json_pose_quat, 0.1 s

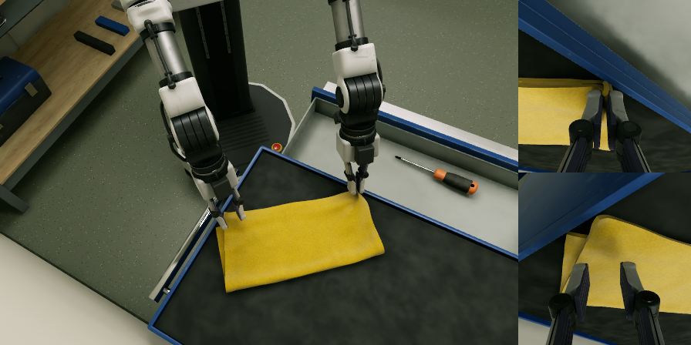R 760 -121 1014, 38 8 -92, -22 98 0, 28. L 765 151 995, 40 -4 -92, 8 100 -1, 4. Camera 1087 -117 1766, -47 9 -88, 28 96 -5
{"right": {"position": [0.760, -0.121, 1.014], "rotation": [0.197, -0.107, 0.974, 0.020], "gripper": 0.028}, "left": {"position": [0.765, 0.151, 0.995], "rotation": [0.203, 0.041, 0.978, -0.012], "gripper": 0.004}}

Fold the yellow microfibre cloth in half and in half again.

{"right": {"position": [0.758, -0.119, 1.013], "rotation": [0.197, -0.102, 0.975, 0.019]}, "left": {"position": [0.766, 0.153, 0.996], "gripper": 0.000}}
